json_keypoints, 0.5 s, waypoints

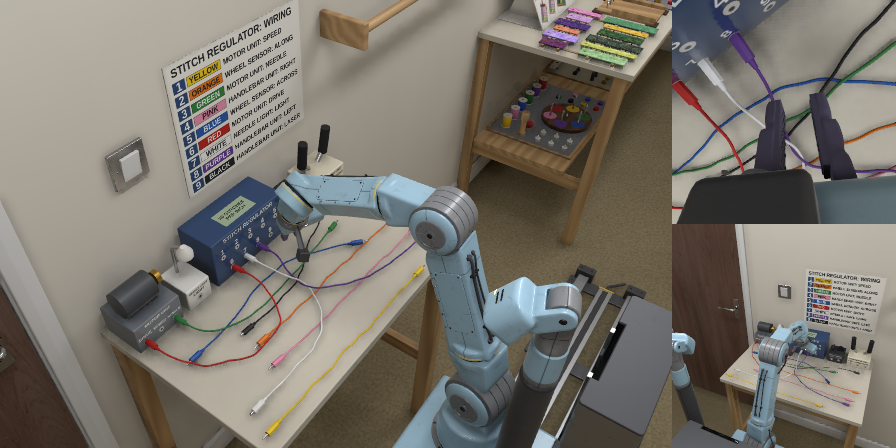R 590 -27 945, 38 -15 -91, -37 -93 0, 20. Base. Camera -134 749 1939, 44 -59 -67, -80 -59 -1
{"arm": {"points": [544.6, -9.4, 1054.6, 597.2, -9.1, 944.9, 582.6, -45.9, 945.0]}, "base": [0.0, 0.0, 0.000]}

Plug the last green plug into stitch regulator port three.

{"arm": {"points": [552.8, -73.9, 1048.9, 596.4, -102.8, 939.1, 564.4, -125.0, 939.2]}, "base": [0.0, -0.2, 0.000]}
